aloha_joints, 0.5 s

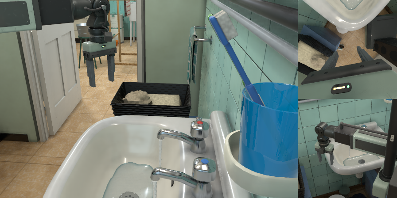R joints -90 81 1 -90 84, 43 600 172, -1 0 -100, 10 -99 0, 72. Torso joints 728. Camera 879 150 508, -72 57 -40, 62 78 0
[-1.578, 0.081, 0.009, -1.572, 1.473, 0.65, 0.728]

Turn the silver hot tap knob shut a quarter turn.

[-1.418, 0.104, 0.002, -1.566, 1.159, 0.65, 0.728]
